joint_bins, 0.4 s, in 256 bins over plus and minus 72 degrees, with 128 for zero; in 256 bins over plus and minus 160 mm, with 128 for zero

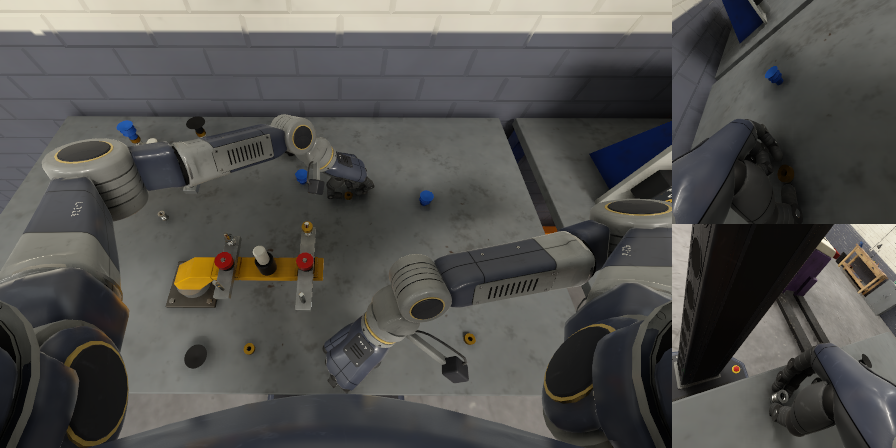R joints 41 63 -125 129 70 -52 -40, 132 -32 15, 0 0 -100, -64 77 0, 11, tips 15 32 125, 24 58 125, 7 57 126, -10 40 66, -21 39 59. L joints 19 72 -99 67 101 -44 -41, 520 -33 1, 0 0 -100, -18 98 0, 19, tips 17 -22 106, 17 -69 107, 6 -44 73, -9 -40 65, -21 -39 59. Torso joints 610. Base. Head 0 60. Camera 100 0 594, 50 0 -87, 0 -100 0

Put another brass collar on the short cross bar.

128 129 130 129 129 127 129 0 129 130 127 127 126 128 128 127 128 128 128 125 129 129 125 128 127 128 127 128 128 127 2 129 117 128 129 134 128 128 128 129 128 128 128 128 128 128 128 128 128 128 128 128
